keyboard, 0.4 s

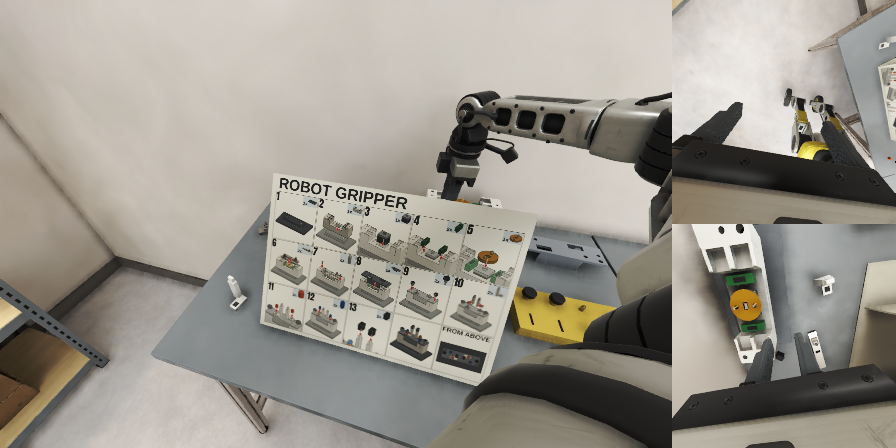R 269 379 523, 0 100 1, -17 1 -99, 30. L -391 147 -20, 0 100 0, 85 0 52, 110. Base. Head -31 41. Camera 509, 0 66 75, 100 0 0

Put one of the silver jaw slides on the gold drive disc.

R> a65 f40 s38 q7
